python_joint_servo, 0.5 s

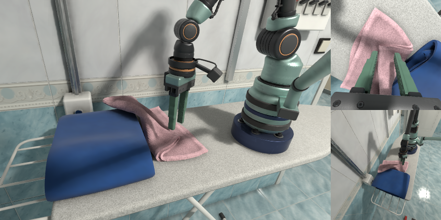R joints -39 6 139 35 49, 223 182 967, 1 1 -100, 17 98 1, 34. Camera 69 610 1244, 36 -81 -47, -90 -43 5
arm.servo_j([-0.684, 0.101, 2.420, 0.605, 0.858])
arm.gripper.move(0.034)

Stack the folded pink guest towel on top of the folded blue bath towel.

arm.servo_j([-0.618, 0.167, 2.517, 0.318, 0.749])
